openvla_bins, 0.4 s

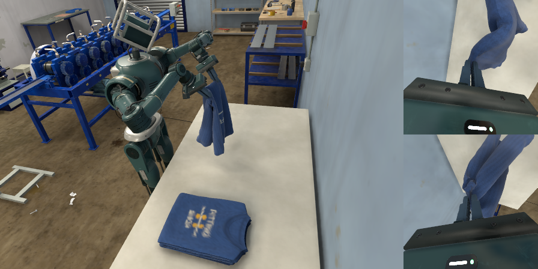R 31 -189 1254, 65 40 64, -76 37 54, 6. L 78 -284 1374, 52 85 12, -75 38 54, 5. Base. Camera 1817, -7 -81 -58

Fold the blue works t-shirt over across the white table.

126 132 122 116 134 136 16 130 124 133 139 122 120 0 128 128 128
